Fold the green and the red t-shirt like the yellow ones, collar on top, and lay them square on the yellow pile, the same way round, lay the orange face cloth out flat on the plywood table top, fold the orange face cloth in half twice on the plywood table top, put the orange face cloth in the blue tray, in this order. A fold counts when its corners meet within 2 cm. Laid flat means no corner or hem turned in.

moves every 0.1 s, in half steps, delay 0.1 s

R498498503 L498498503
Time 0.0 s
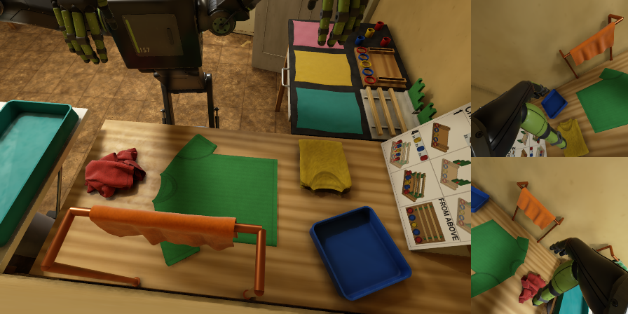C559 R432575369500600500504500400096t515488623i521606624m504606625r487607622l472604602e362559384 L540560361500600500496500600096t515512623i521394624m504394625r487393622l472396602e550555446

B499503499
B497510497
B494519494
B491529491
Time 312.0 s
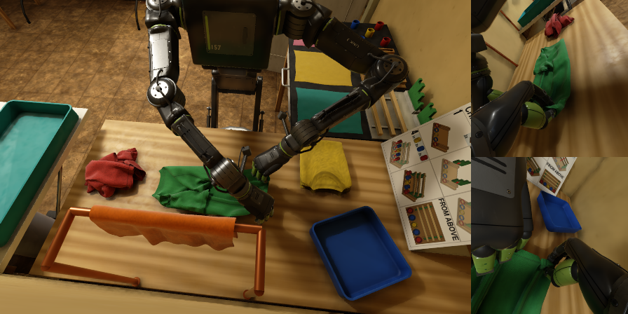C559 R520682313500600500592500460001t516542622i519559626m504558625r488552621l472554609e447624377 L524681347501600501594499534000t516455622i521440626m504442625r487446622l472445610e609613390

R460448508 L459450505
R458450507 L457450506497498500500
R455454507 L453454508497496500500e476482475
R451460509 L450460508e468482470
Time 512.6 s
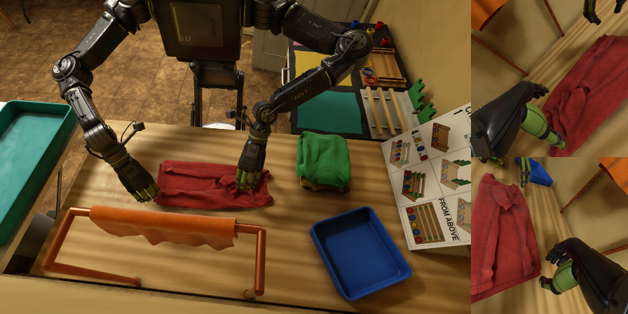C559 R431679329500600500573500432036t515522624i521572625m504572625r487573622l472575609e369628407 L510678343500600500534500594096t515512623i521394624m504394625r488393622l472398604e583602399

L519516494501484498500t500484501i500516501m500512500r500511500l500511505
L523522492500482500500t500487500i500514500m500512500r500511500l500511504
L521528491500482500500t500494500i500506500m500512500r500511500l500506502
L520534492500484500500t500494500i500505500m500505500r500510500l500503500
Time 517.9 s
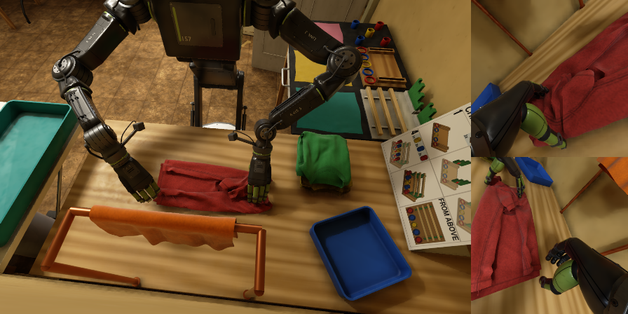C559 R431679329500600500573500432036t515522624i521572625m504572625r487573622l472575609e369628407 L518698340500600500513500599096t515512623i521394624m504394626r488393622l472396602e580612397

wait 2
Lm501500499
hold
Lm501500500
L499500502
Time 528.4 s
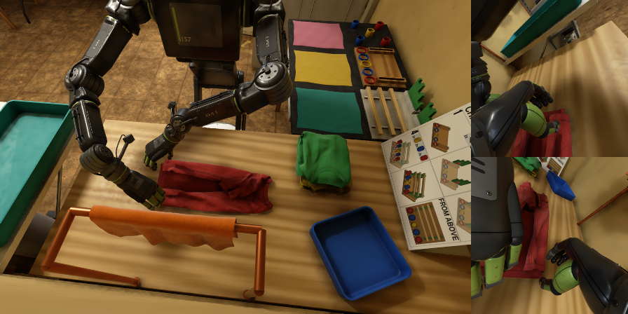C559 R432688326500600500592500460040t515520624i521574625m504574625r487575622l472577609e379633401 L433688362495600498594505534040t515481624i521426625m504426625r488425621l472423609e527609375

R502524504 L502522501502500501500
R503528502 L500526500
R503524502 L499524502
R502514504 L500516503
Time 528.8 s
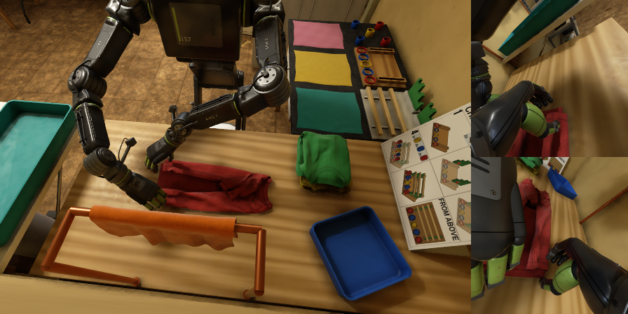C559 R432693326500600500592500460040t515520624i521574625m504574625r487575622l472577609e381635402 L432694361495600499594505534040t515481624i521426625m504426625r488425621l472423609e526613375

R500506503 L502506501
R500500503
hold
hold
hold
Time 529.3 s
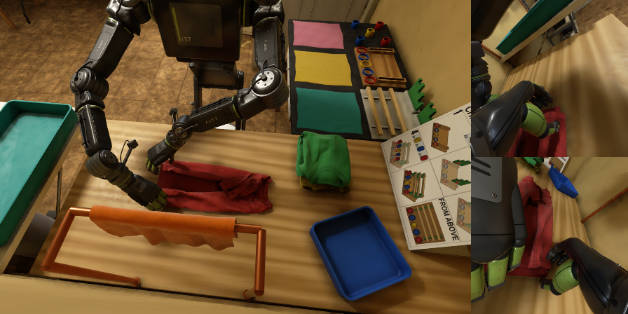C559 R432695326500600500592500460040t515520624i521574625m504574625r487575622l472577609e381636402 L432695361495600498594505534040t515481624i521426625m504426625r488425621l472423609e526614376

R502500501 L502500504
R502504501 L502504504
R503504502 L502506501
R502504504 L502504501
R502504504 L500504503
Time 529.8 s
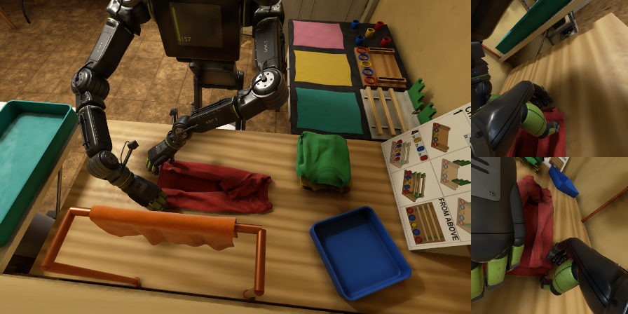C559 R432696326500600500592500460040t515520624i521574625m504574625r487575622l472577609e381636402 L432696361495600499594505534040t515481624i521426625m504426625r488425621l472423609e526615376

R502504501 L500504503
R502504501 L500504503
R503504502t500501500r500496500l500496500 L503506502i500501500r500504500l500504500
R500504503t501506499i500498500m500499500r500495500l500495500 L503506502t500494500i500503500m500501500r500506500l500506500
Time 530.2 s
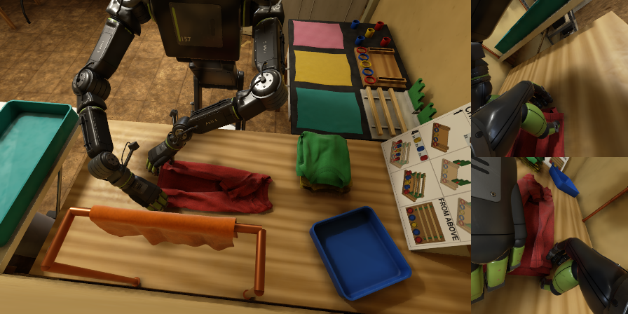C559 R432698326500600500592500460040t515520624i521574625m504574625r487575622l472577609e382637402 L432698361495600498594505534040t515481624i521426625m504426625r488425621l472423609e525616376

R500504503t500502500i500497500m500497500r500498500l500498500 L502506501t500497500m500503500r500502500l500502500
R500506503t500506499m500498500r500497500l500498500 Lt501493499i500504499m500502499r500504500l500503500
Rt500499500m500498500r500501500l500501500 Lt501500500i500501500m501500500r500500501l500499500
R498506503500498503500t500503500i500499500r500497500l500497500 L502504501t501494500i500503500m500501500r500504500l500504500
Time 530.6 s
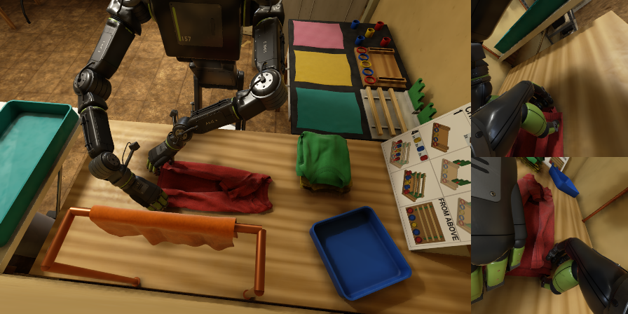C559 R432698326501600500592499460033t515524624i521572625m504572625r487570622l472573609e382637402 L432698361495600498594505534034t515478624i521430625m504428625r488430621l472428610e525616376

R498506503t501507499i500496500m500498500 Lt500497501m500503501r500501500l500501500
Rt501516496i500492499m500496499r500497500 Lt501493499i500503499m500502500r500503500l500503500
Rt502521494i500488498m500494498r500498500l501498500 Lt500498500i500501500m500503500r500499500l500499500
Rt501514496r500497500l501497500 Lt501495499i500502500m500501500r500504500l500504500
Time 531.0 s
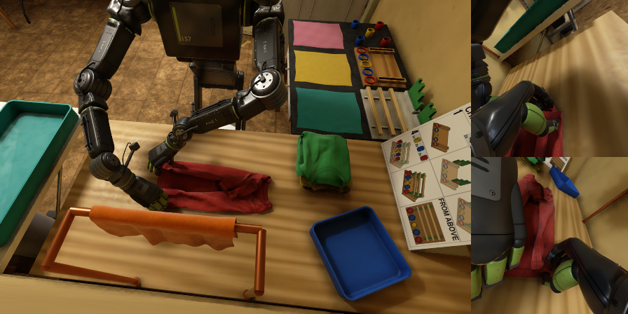C559 R432698326501600499592499461019t516534622i521568625m504569625r487568622l472570609e383637402 L432698361495600498594505534029t515475624i521432625m504430625r488432622l472430610e525616376

Rt500504499i500495499r500497500l500496500 Lt501493499i500504500m500502500
R498506503t499495503i500500501m500499501r500496500l500496500 Lt501491498i500505499m500502499
Rt499492503i500502501 Lt501493499r500502500l501502500
R497506505t499492503r500497500l500498500 L500504503t500498500m500501500r500502500l501502500
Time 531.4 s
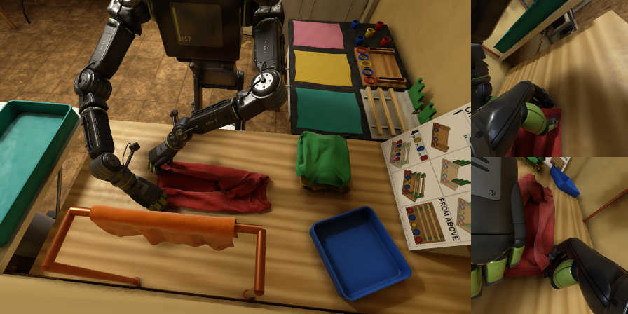C559 R432698326500600500592499461008t516541621i521562623m504566624r487564622l472566609e383637402 L432698361495600498594505534020t515469623i521436625m504432625r488436621l472434610e525616376

Rr500497500l500498500 Lt500502501i500500501
Rt499495501i500503501r500498500 L502504501t500503501i500499501r500502500l500502500
Rt500496501 Lt500501500i500501500m500501500
Rt500496501r500501500l500501500 Lt501498500i500503499m500502500r500502500l500502500
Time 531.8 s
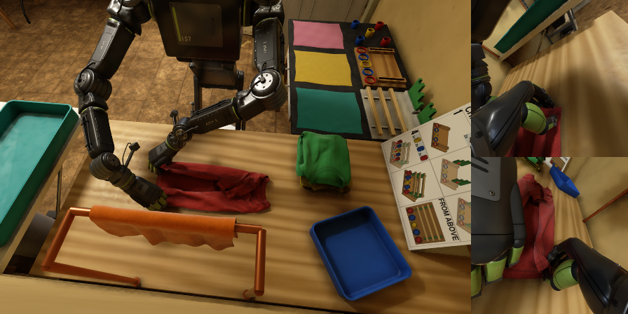C559 R432698326500600499592499461015t515534623i521563624m504565624r487561622l472564609e383637402 L432698361495600498594506534019t515469623i521436625m504433625r488438622l473436610e525617376

Ri500500502m500498501r500502500l500502500 Lt501496499i500504499
Rt500498501 L502506501t501489497i500506498m500504499
Rt500502501m500496501r500499500l500498500 Lt502480494i500510497m500506498
R498508503t500502500i500501500m500499500r500496500l500496500 Lt503477491i500512496m500507497l500501500
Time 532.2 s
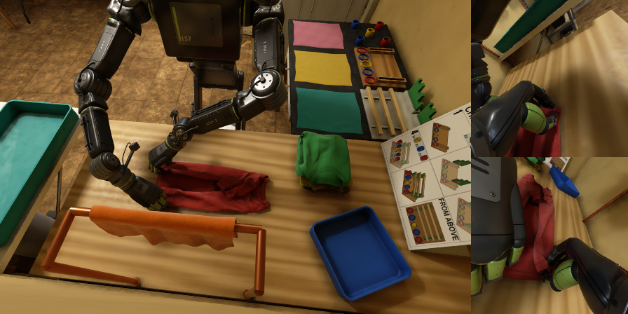C559 R432698326501600499592499461017t515531624i521561625m504564625r487563622l472565609e383637402 L432698361495600498594505534010t515463621i521441624m504436624r488439622l473437610e525617376

Rt501513496i500495498m500496498r500495500l500495500 Lt503482492i500511496m500506498r500502500l500502500
R497506505t502521492i500490496m500494497r500495500l500496500 Lt503485493r500503500l500503500
Ri500490497 L500502503t502486495i499511497
Rt501511496m500497499 L500504503t502488495i499510497r500502500
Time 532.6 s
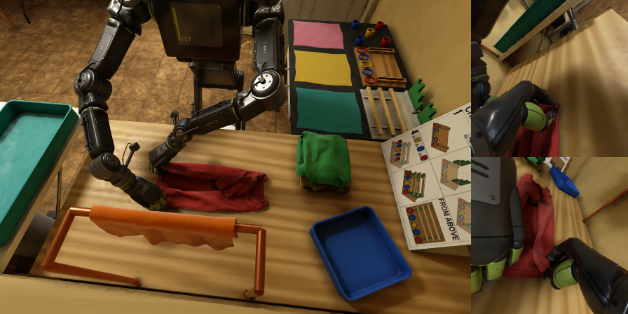C559 R432698326500600500592500461001t516542621i521558623m504559624r487557622l472560609e383637402 L432699361495600498594506534001t516457620i522442624m504440623r488441622l473440610e525617376

Rt501509497i500494499 Lt501490496i499510497m500504499r500502500l500502500
R498506503t500508497l500499500 Lt501492497i499508497m500503500r500502500
Rt501511496i499493498m500497499 Lt501491497i499509497
Rt501515494i499490497m500496499r500499500l500498500 Lt502486494i499512496m500504499l500501500
Rt502518492i499489496m500495499 Lt503483492i500513495m500505498r500501500
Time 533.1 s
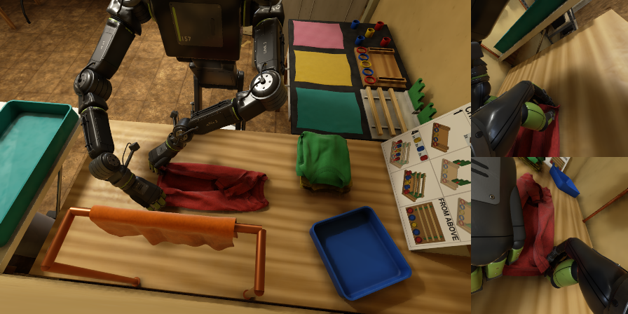C559 R432698326500600500592500461000t516542622i521558624m504558624r487556622l472557609e383637402 L432699361494600498594506534000t515457621i521442624m504441624r488444622l472442610e525617376

Rt502520490i499487495m500494498 Lt503481491i500515495m501506498l500501500
Rt502521490i499486495m501493498r500499500l500499500 Lr500501500
Rr500499500 Lt503480491i498515494r500501500l500501500
Rt503522490i500486495 Li498516494m500507498r500502500l500502500
Rt503523489i500485495m500493497r500498500l500499500 Lt503479490
Lt503479490
Rm500492497l501498500 Li498517493m500508497r500502500l500501500
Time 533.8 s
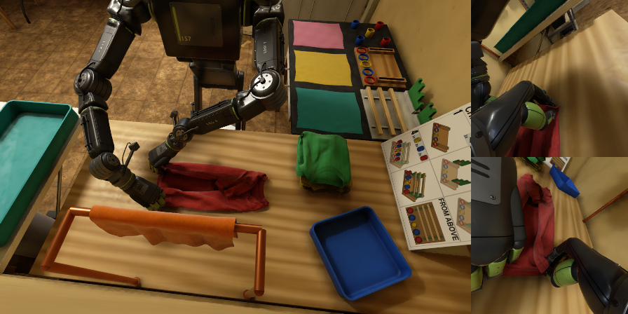C559 R432698326500600500592499461000t516542622i521557625m504557625r487553622l472555609e383637402 L432699361494600498594506534000t515457621i521443625m504442625r488447622l472445610e525617376

Ri499484494r500499500 Lt503478490
Rt502524489
Rt503524488r500499500l500499500 Li500518493l500501500
R498508503t503525488 Lt504478489
R489508505r500499500 L496506502501500498500m501508497r500501500
R475506504 L485504504t503477489l500501500
R457502506500502500500i500483493m500492496 L471500506502500497500
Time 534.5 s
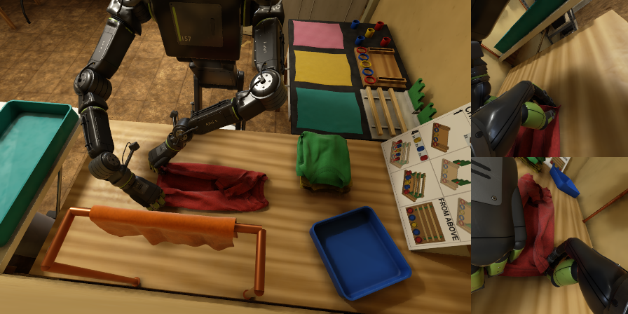C559 R431698326500600500592499461000t516542622i520557625m504557625r487552622l473554609e382637402 L431698361495600498594505534000t516457622i522443626m504442625r488448622l472446610e523617376

R444500509l500499500 L457496506502500494500
R439494510500500497500 L448492507502500494500i498519492m500509496
R437490509500500497500 L444488509502500494500r500501500
R438488507498500499500 L443486508501500496500e446514513
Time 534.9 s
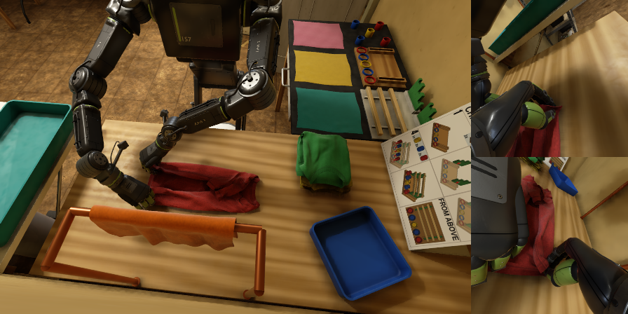C559 R419697327502600499592498461000t516543622i520558625m503556625r487552622l472553609e375637406 L422698362499600500594501534000t516456622i523443626m504442625r488449622l472447610e512615377

R438486507498500496500 L442484505501500496500t502476488l500501500e450532518
R439488510498500496500 L444488506501500496500e449540523
R439492510498500496500 L442490505501500496500e443540528
R437490509499500494500 L439490506502500494500e436538535
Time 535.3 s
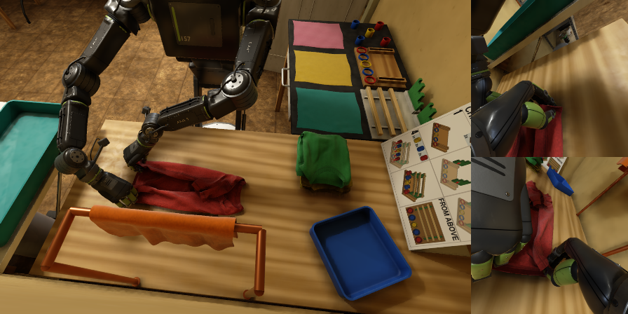C559 R406695329505600498592495460000t516543622i520558625m503556625r487552622l472553609e370636410 L409695363503600501594497534000t517456622i524443626m504442625r488449622l472448610e500623382

R438488507497500493500 L439488506502500494500e429532540
R457476506 L460478508e453520528
R489458505 L492462504e494506505
R518444498500500503500 L517450500e525494489
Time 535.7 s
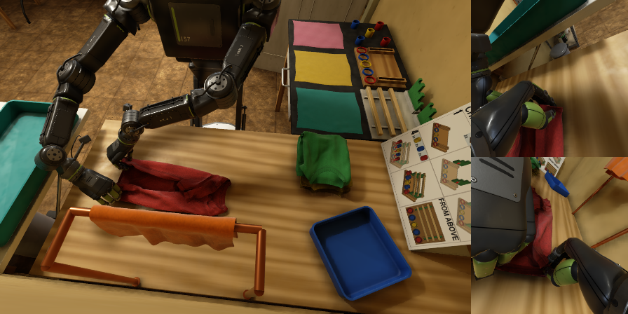C559 R394692330509600496591491460000t516543622i520558625m503556625r487552622l472553609e366634412 L398692364507600503594493533000t517456622i524443626m504442625r488449622l472448610e492627387

R536444498502500504500 L531446498498500503500
R540446499502500504500 L537446500498500506500
R539450501502500504500 L542448500498500506500
R542450500503500507500 L546450498498500506500
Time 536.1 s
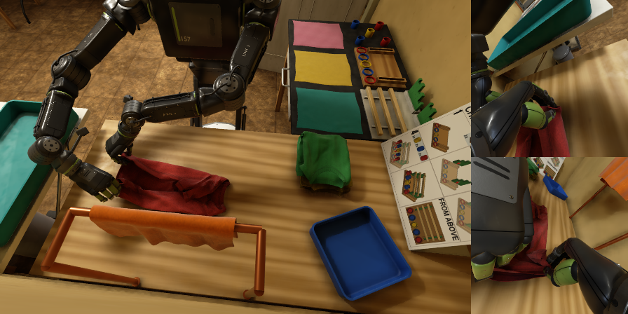C559 R401680329506600497592494460000t516543622i520558625m503556624r487552622l472553609e365630411 L404681364503600502594496534000t517456622i524443626m504442625r488449622l472448610e503624381

R547452499503500507500e508474481 L548452498498500506500
R551454497503500507500 L551456497498500506500
R552454496501500506500 L552458496497500508500
R554460497502500504500 L554464497499500509500
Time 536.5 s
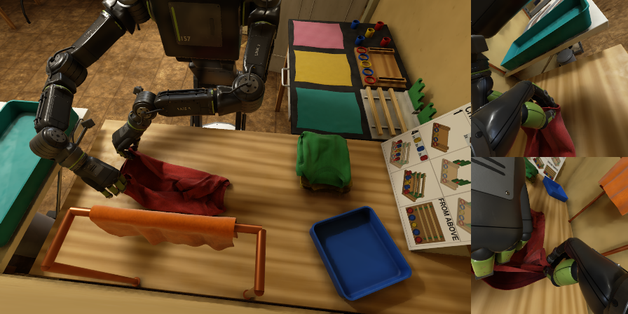C559 R411670328501600499592499460000t516543622i520558625m503556624r487552622l472553609e367624407 L415671362498600499594502534000t517456622i524443626m504442625r488449622l472448610e516621378

R554464500504500505500 L554466500499500509500
R557470499503500507500 L556470501497500508500
R561472497501500506500 L562474500497500508500e569492500
R564476497501500506500 L563476498497500510500e571492504
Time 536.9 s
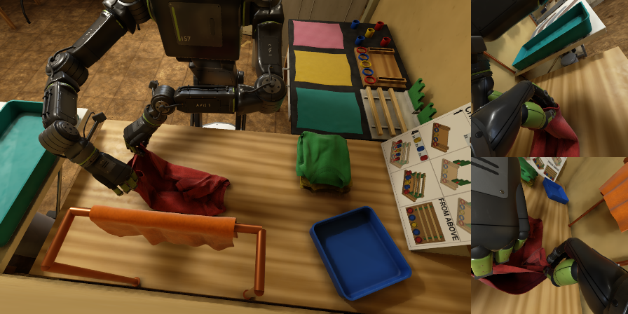C559 R423664327497600501592503460000t516543622i520558625m503556624r487552622l472553609e373621401 L426664361492600497594509534000t517456622i524443626m504442625r488449622l472448610e531620377

R564478497501500506500 L564478497497500510500
R556484498502500504500 L556484498497500508500
R541488497 L542490500498500506500
R524494500502500501500 L524494500
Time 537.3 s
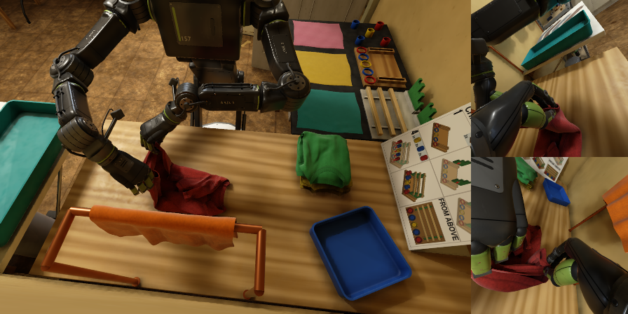C559 R435660326493600503592507460000t516543622i520558625m503556624r487552622l472553609e379619396 L438660360485599495593516534000t517456622i524443626m504442625r488449622l472448610e545620379

L509496501
R500498503
hold
hold
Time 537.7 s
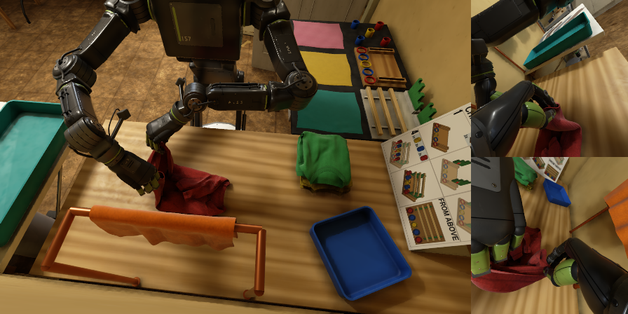C559 R437660326493600504591508460000t516543622i520558625m503556624r487552622l472553609e380619396 L440660360484599495593517534000t517456622i524443626m504442625r488449622l472448610e546620379

hold
hold
hold
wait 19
B502504500
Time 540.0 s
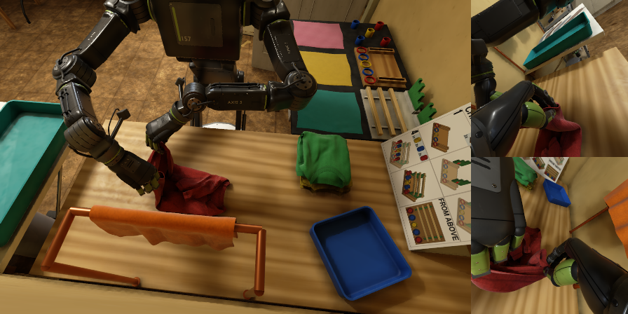C559 R437660326493600503591508460000t516543622i520558625m503556624r487552622l472553609e380619396 L440660360484599495593517534000t517456622i524443626m504442625r488449622l472448610e546620379

B508515500
B514528501
B518536501
B517534501
